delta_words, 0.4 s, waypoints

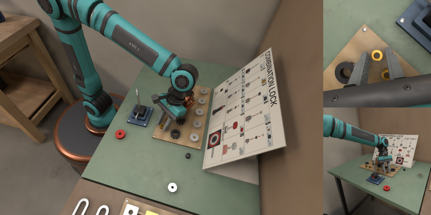R 5 631 424, -34 91 -26, -61 0 79, 29. Camera 655, 0 78 63, 100 0 0

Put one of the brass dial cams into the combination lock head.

R right 0 tipaway 0 close 21
